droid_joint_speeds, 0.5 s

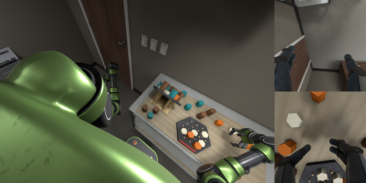R joints 30 19 87 30 -82 124, 580 -448 95, 0 -6 -100, -89 -46 3, 49, tips 0 -34 145, 12 33 146, -12 32 146. L joints 45 17 89 -37 -114 -64, 389 621 88, 15 19 -97, -98 18 -11, 126, tips 0 75 145, 12 -74 147, -12 -74 147. Torso joints 717. Base. Camera 89 44 849, 43 34 -84, 62 -78 0

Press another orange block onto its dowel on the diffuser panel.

[0.19, 0.50, -0.79, 0.08, 0.24, -0.30, 0.60, 0.000, 0.000, 0.000, 0.000, 0.000, 0.000, 0.000, 0.000, 0.000, 0.00, 0.00, 0.00, 0.00, 0.00, 0.00, 0.00, 0.000, 0.000, 0.000, 0.000, 0.000, 0.000, 0.000, 0.000, 0.000, 0.000, 0.000, 0.000, 0.000]
